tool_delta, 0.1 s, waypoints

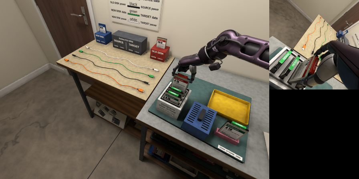R 201 365 427, -1 100 0, -82 -1 58, 43, tips 13 2 105, 13 78 106, 6 37 53, -8 34 48, -18 33 44. Base. Camera 552, 0 72 70, 100 0 0

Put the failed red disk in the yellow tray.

R500500472500500500485t501523499i501477499m500500500r500500500l500500500 B500500500
